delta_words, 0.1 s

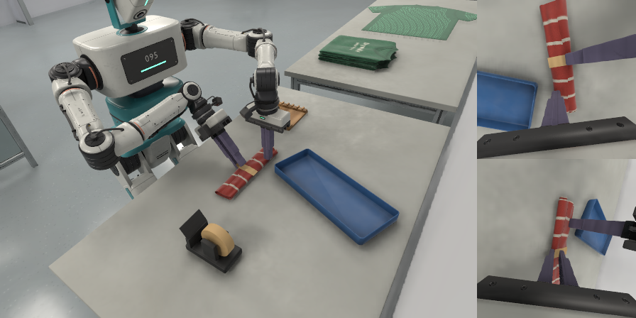R -46 628 753, 53 75 -40, 60 -66 -45, 12. L 46 632 788, 0 100 1, -80 0 60, 0. Base. Camera 659, -5 63 77, 100 8 0

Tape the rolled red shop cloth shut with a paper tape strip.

R left 4 away 2 tipaway 1 cw 1 L down 1 B500500500
